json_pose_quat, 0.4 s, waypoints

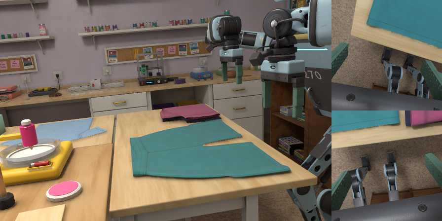R 404 -157 941, 0 0 -100, 0 -100 0, 110. L 480 258 917, 0 0 -100, 0 -100 0, 110. Base. Camera 925 861 1099, -22 -95 -23, -97 24 -9
{"right": {"position": [0.404, -0.157, 0.941], "rotation": [0.001, -1.000, 0.000, 0.001], "gripper": 0.110}, "left": {"position": [0.480, 0.258, 0.917], "rotation": [0.001, -1.000, 0.000, 0.000], "gripper": 0.110}, "base": [0.000, 0.000, 0.000]}

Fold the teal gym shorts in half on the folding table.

{"right": {"position": [0.404, -0.157, 0.942]}, "left": {"position": [0.480, 0.258, 0.918]}, "base": [0.032, 0.064, -0.075]}
